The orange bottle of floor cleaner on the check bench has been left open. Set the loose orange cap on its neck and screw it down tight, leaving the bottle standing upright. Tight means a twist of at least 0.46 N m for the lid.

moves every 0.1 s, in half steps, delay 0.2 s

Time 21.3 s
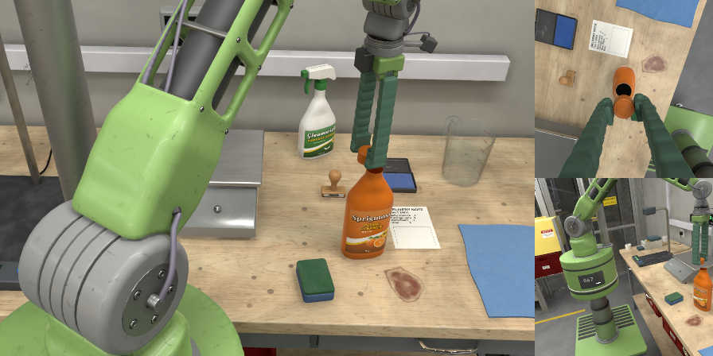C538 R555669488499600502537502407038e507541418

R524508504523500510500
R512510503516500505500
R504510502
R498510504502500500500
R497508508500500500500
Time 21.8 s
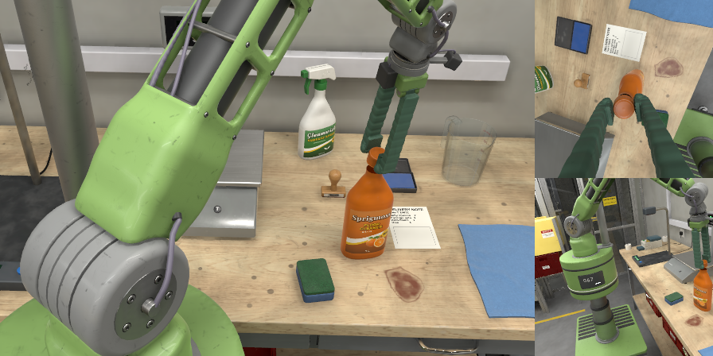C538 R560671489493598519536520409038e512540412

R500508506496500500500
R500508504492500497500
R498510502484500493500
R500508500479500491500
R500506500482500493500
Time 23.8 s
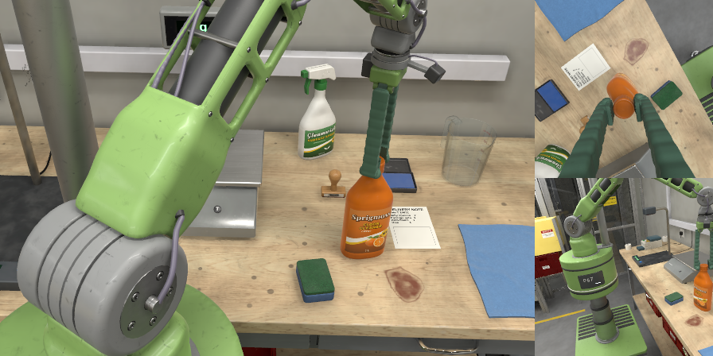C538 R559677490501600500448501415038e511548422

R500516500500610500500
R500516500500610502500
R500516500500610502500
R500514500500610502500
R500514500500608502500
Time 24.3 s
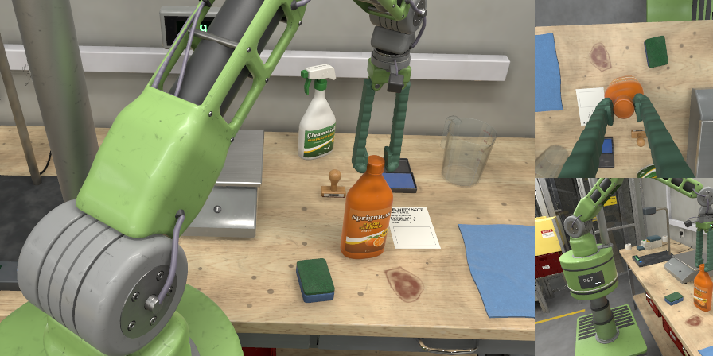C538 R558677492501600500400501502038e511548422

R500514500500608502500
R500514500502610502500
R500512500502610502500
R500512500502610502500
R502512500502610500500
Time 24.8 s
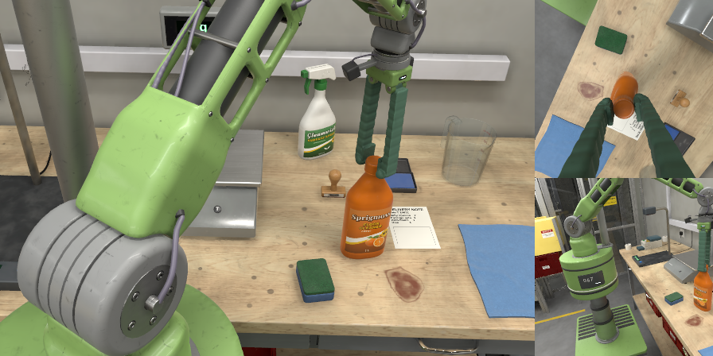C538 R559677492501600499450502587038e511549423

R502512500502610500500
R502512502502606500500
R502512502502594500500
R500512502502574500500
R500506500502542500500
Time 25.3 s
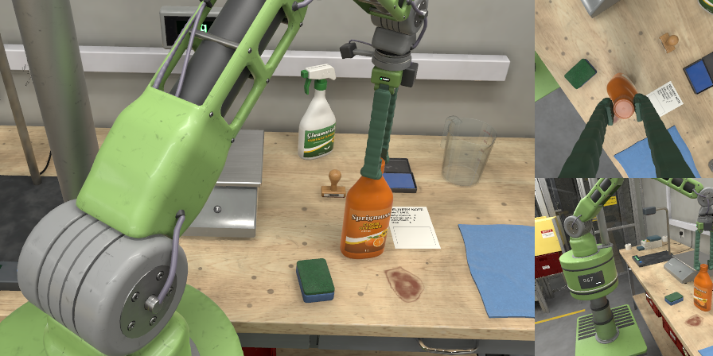C538 R560677492499600499547502588038e511549422

R502502500500516500515
R502502500500504500509
hold
hold
hold
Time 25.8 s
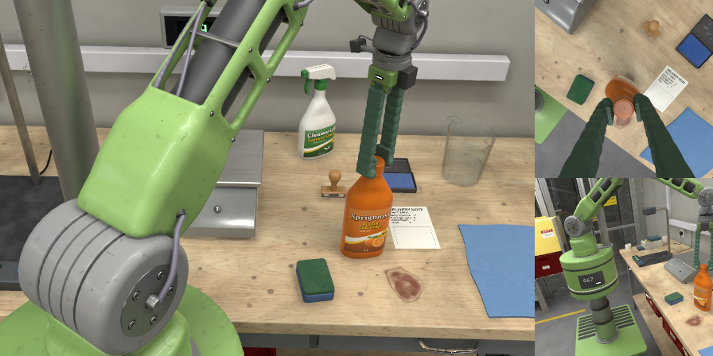C538 R560677492499600499569502573038e511549422

hold
R500494500
R498472500
R498454502500500500469
R498466500
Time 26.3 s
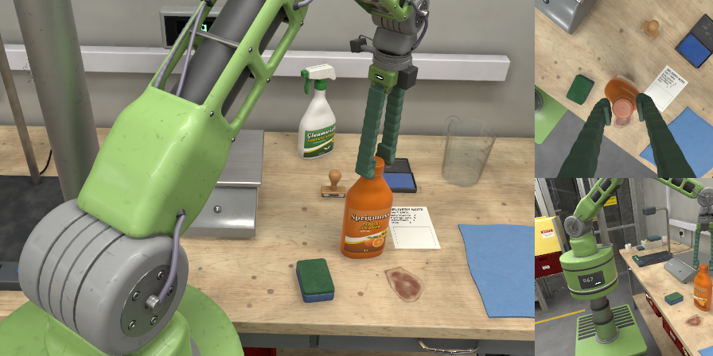C538 R560676492499600499569501573047e511548422

hold
hold
hold
hold
R500502500
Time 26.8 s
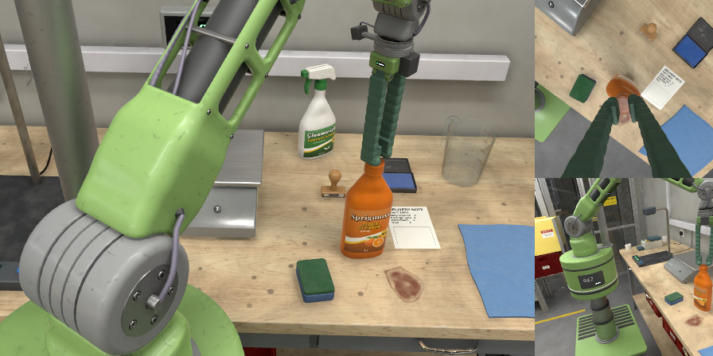C538 R560671492499600499569501573016e510546420

R500510500
R500520500
R498530496498500502500
R496544494496500502500
R497554492494500504500
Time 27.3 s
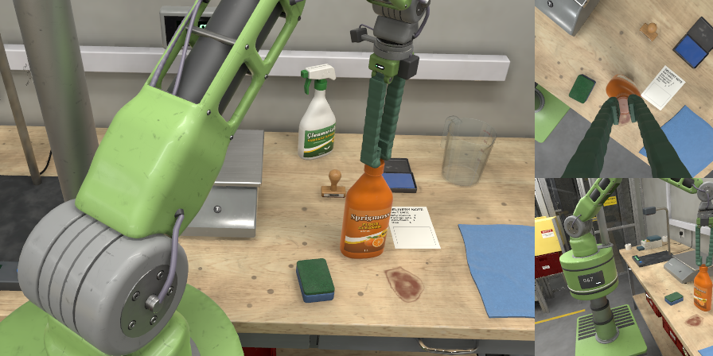C538 R560672492499600500569501573016e510546421

R495562492494504504500
R495562492494522504500
R495562492494542504500
R495562492494548504500
R495562492494544504500
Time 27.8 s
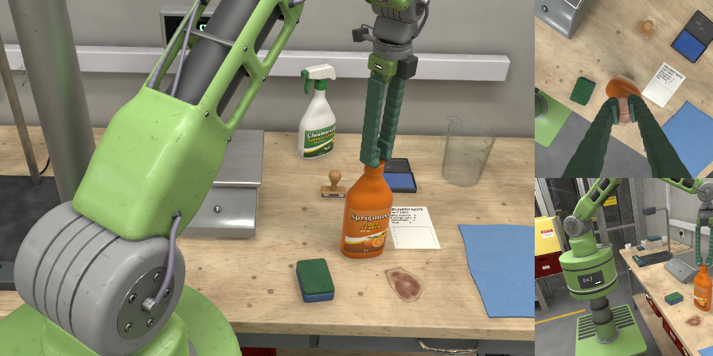C538 R560672492499600499576501564016e510547422

R494562494494538504500
R494562494494532504500
R495562492496520504500
hold
hold
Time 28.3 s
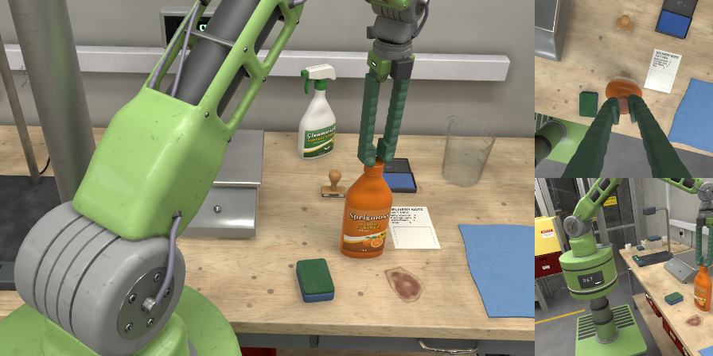C538 R560672492499600499593501537016e510548422

R496544496496504504500
R498528498498504502500
R500506500
R500480502502504498540
R496446496515504491540
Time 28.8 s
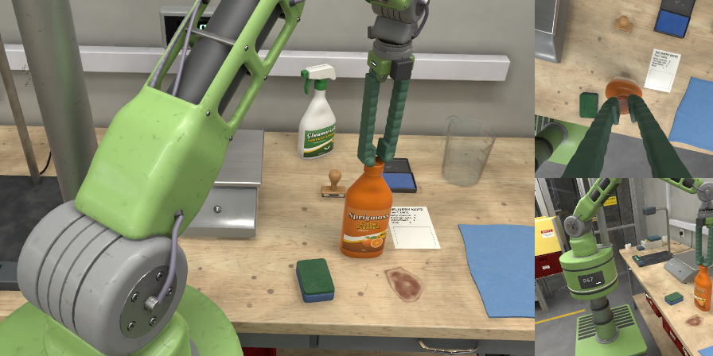C538 R560672492499600500593501536016e510547421

R485420481525502484540
R473422460529500480540
R465438450527500480540
R464456443525500482540
R464470443521500485540
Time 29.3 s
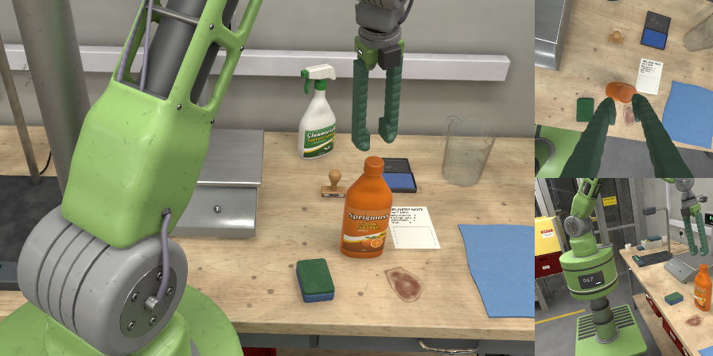C538 R556656486512598519593482533035e500528406

R473486458513500491540
R485496479506500494540
R494502494502500498540
R496502496500500500540
R498500498498500502540
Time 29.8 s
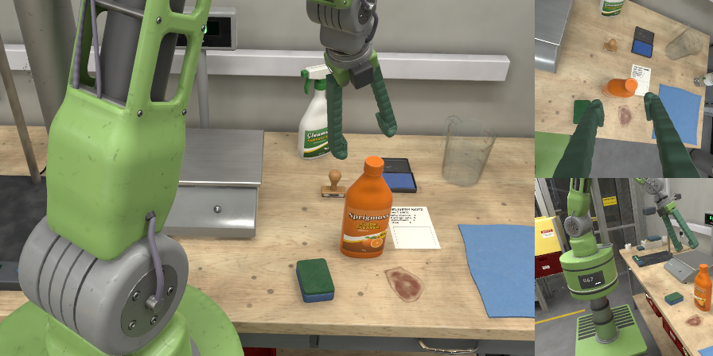C538 R549650475523591534590467529080e486514386

R500500500498500502540
R502502502500500500538
hold
hold
hold
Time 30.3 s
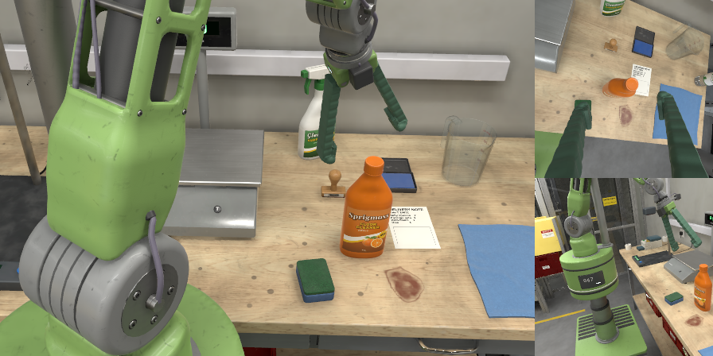C538 R549650475523592533590467529125e486514386

hold
hold
hold
hold
hold
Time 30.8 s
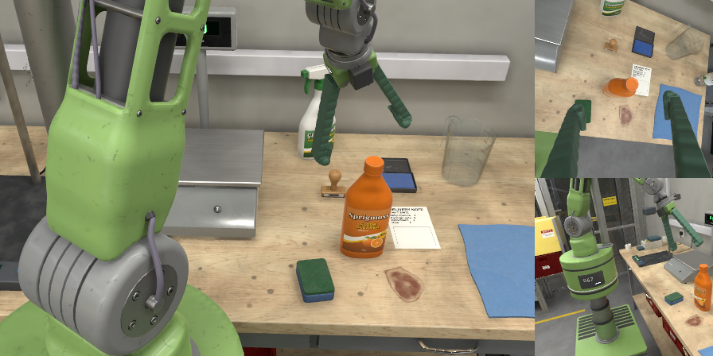C538 R549650475523591533590467529140e486514386

hold
hold
hold
hold
hold
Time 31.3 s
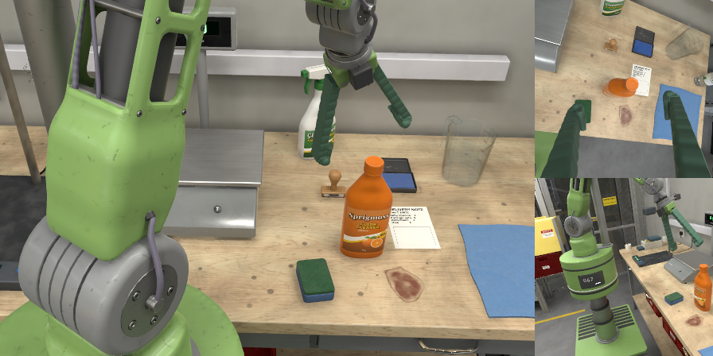C538 R549650475523591533590467529140e486514386

done
